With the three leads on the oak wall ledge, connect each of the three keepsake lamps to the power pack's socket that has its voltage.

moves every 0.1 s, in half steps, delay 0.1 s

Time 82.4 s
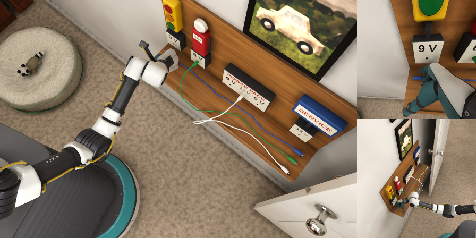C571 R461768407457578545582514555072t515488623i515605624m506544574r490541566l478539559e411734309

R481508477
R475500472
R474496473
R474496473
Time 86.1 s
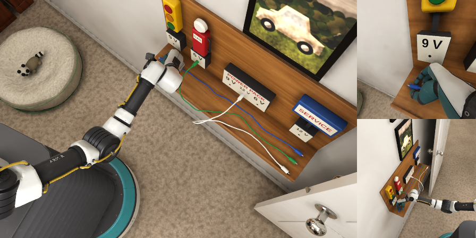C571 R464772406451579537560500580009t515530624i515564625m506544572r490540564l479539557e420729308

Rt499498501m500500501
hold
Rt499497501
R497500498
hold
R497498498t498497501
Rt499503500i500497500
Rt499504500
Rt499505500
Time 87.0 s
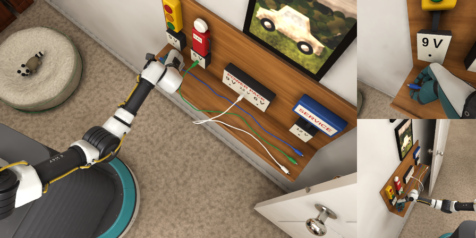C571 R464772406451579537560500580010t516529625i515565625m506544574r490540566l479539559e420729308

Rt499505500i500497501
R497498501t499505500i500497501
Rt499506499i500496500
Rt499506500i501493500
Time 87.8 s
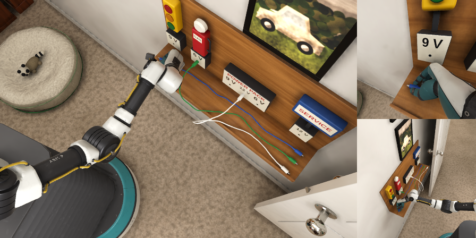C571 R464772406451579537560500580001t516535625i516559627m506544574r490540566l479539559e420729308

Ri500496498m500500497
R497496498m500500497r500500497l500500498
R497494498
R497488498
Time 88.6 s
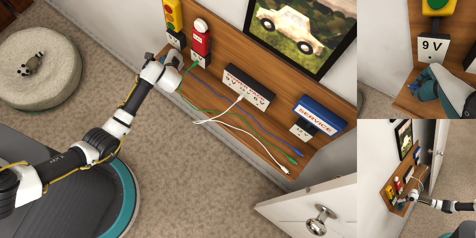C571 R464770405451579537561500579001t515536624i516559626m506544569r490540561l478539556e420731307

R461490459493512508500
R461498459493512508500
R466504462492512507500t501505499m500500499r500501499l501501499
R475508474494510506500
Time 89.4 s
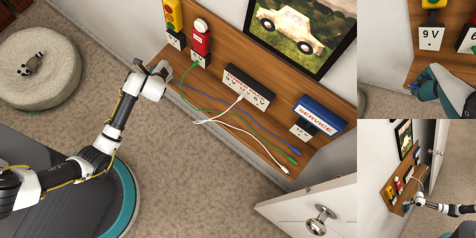C571 R454770395451579537570511571001t516536625i516559626m506544569r490541561l479540555e412741296

hold
R497500498
R497502498t501503499i500497499
R497504498i500498499m500500501r500500501l500499501
R497504498t500502499
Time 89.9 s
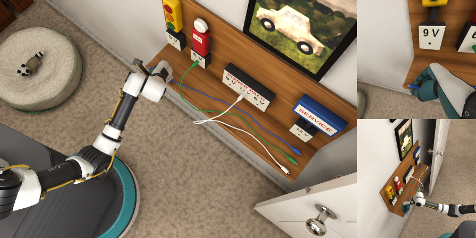C571 R454771395451578537570511571001t516536625i516559626m506544569r490541561l479540555e411741296

R497506498m500500502r500500502
R497508498i500498500l500500501
R497508498l500500501
Rm500500501r500500501l500500501
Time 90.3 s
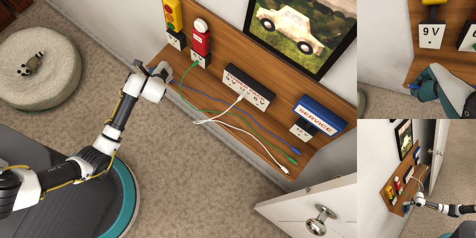C571 R454772394451578538570510571002t516535625i516559625m507544570r490541562l479540556e411741296

Ri500499500
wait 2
R497500498t500507498i501496499
R497498498t500512496i501492497m500500498r500500498l501500499
R497492498t501513496i502489496m500500497r500500497l501501498
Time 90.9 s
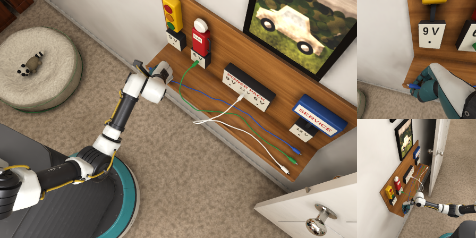C571 R454772394451578538570510571001t516535624i516559626m507544571r490541563l479539557e411741296

R495484497500502500500
R494468494501508503500t500510497i501491497m500500497r499500497l500500498
R495456493499516509500t500506498i500494498m500500497l500500498
R497456489499528518500t500505499i500495499m500500497r500501498
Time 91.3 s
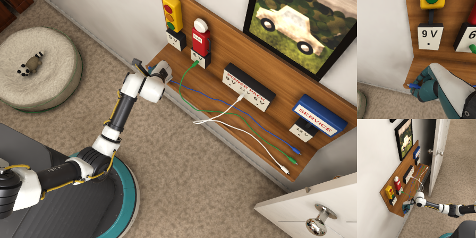C571 R454767394451577540574512567001t516536624i516559625m507544567r490541559l479540554e411742294

R499464486498540524500m500500499r500501499l500501499
R500472484497548529500
R501472487497550529500
R499474486497550529500
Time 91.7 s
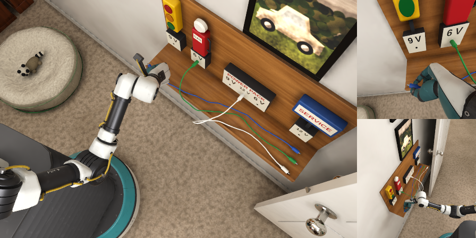C571 R454761391452569554587528541001t516536624i515560626m507544566r490542558l478541553e408744293

R499474486497550529500t501506498i501494498m500500501r500500501
R498474487497550529500
R498472487497550529500
R500474488497550529500i501493498
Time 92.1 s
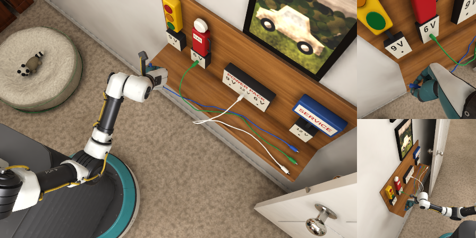C571 R454757389459562567589544513001t516536624i516560626m507544567r490542559l478541553e405745293

R500474488497548529500
R502476492497546529500t500505499i501494498m500500499
R504476498498544527500
R506478501498544524500
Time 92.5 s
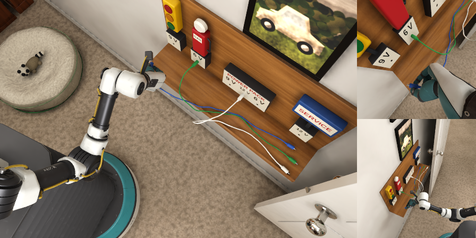C571 R456751388474555579576563481001t516535625i516559626m507544566r490542559l478541553e402744298

R509482508499540522500m500500501l500500501
R519486520498536520500
R527490529497530517500
R532494537498522515500
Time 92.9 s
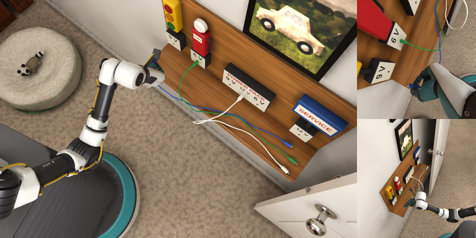C571 R460749391486554583561571464001t516535625i516559625m507544567r490542559l478541554e403741303

R533498539498518511500
R534500540499516509500
R530498540500516507500t500507498i501493498m500500499
R524498530499512506500t500508498i501492498r500500499l501500499
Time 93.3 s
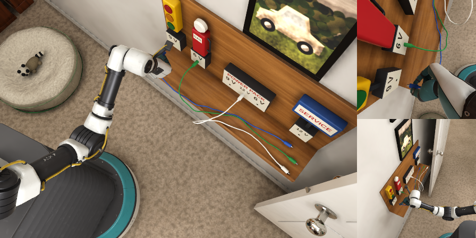C571 R468750400493553584549575456001t516536625i516559625m507544567r490542560l478541554e408732313

R516496521500508504500t500509497i501491497m500500498r500501498l501500498
R507496508t500505498i501494498
Rl500500499
R497496498500502500500m500500501r500500501l500500501
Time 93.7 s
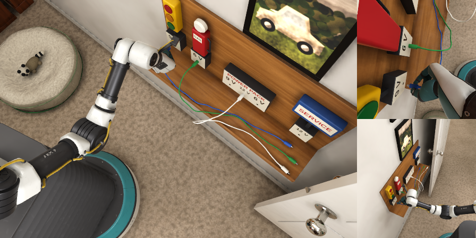C571 R470750403495553584546576454001t515535624i516559625m507544565r490542558l479541552e410729316

hold
hold
hold
R500496504500512500500t501507498i501493498
R501496510500524500500
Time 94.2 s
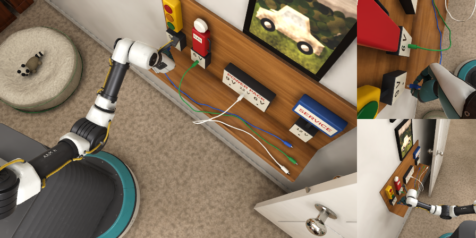C571 R470750403496554584545576454001t515535624i516559625m507544566r490542559l478541553e409729316

R502496513500520500500m500500499
R504496509r500500499
R507496508l500500499
R508496507
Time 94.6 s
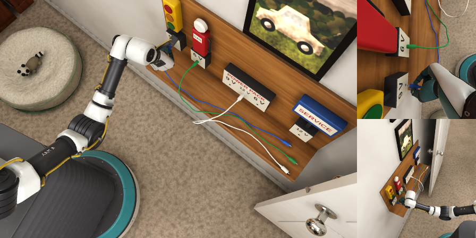C571 R472750405505554584539577449001t515535624i516559625m507544566r490542559l478541553e408728319

R505496507
R503494506
R501494505t501508498i501492498
Rt502510497i502490497m500500499r500501499l500500499
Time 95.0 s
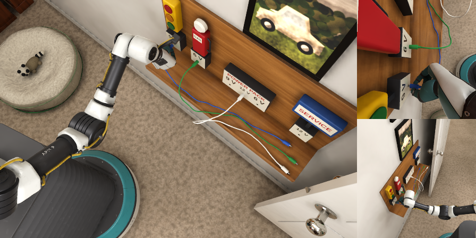C571 R473750406505554584539576449001t514536624i516559625m507544565r490542558l478541553e409726320

Rt502511497i502489496m500500498r500501498
Rt502511497i502487496l500501499
Rt503513496i502485495
R501494503500502500500t504519493i504479492
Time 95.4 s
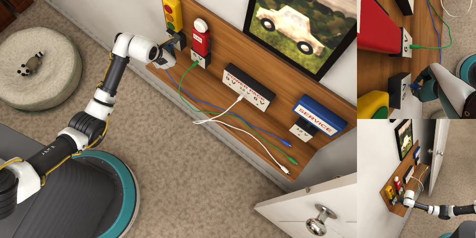C571 R473750406505554584539577449000t513537624i516560625m507544564r490543557l478541552e409726320

R501494503t504521492i504477491
R501492505497502501500i503477490
R503490506497502501500t504520492m500501499
R502488508499502502500
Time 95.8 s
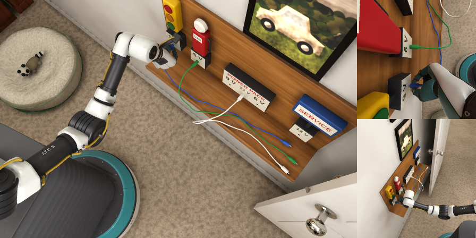C571 R474750407505555583538576447000t512539623i522559626m507544564r490543556l478542551e410724322

R502490508500502500500i499477490
R502490508500502500500
R503490511500502500500
hold
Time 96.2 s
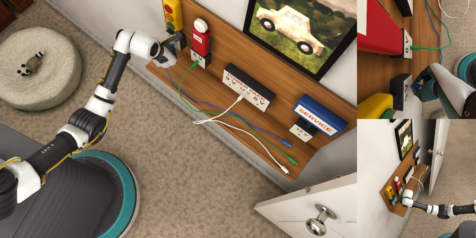C571 R474749407506556582536576445000t509539623i515559626m507545563r490543556l478542551e411722323

hold
hold
R499492509
R500492512
R499492513
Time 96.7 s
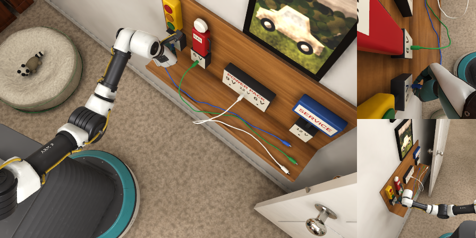C571 R475749407506557582536576445000t509539623i516559626m507545563r490543556l478542551e411722323

R499492513
hold
hold
hold
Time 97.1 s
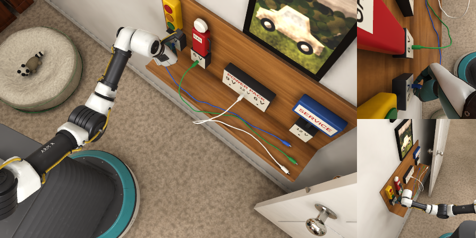C571 R475749408507557582536575445000t509539623i516560626m507545563r490543556l478542551e411721324

R494492506
R492494502t506515495i503481493
R492494502t502505498i501493498
R493494500500500500500t499499500i500501500
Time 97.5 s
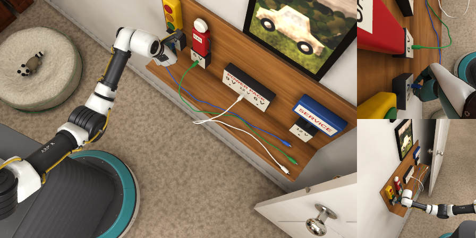C571 R475749408507557582536576445000t510538623i515560626m507545563r490543556l478542551e411722324

R491492499t499497500i500503500
R493490496t499495500i499504500
R494488487t502488501i499508499m500499505r500499502l501498502
R495482476t504490501m500499504r500498506l500499503
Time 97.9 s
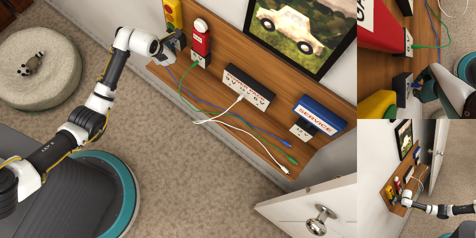C571 R474748408507557582536576445008t509533623i515566626m507545563r490543557l478542552e410722323

R495470456498496499500t505493501i500505499m499499507r500499505l501498505
R499460437495490497500i501500500m499500504r500499503l500499503
R509464424484478488500t502499500i500498500m499501504r500500502l500500502
R518472425474464481500i500497500m500500502l500500502
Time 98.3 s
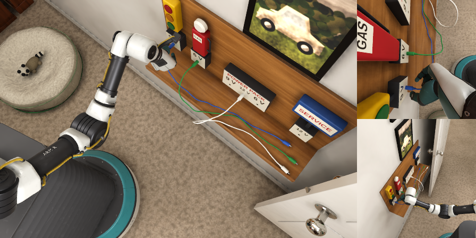C571 R474742396503560580542572444016t514526624i515570625m506544570r490541562l478540556e412727317

R523482432469456478500m500500502r500500502
R524488438467454477500i500499500m500499504r500499504l501499503
R522490441467454477500t501506499i501494499m500499502r500499502
R522490441466454476500t500502500i500497500m500500502r500499502
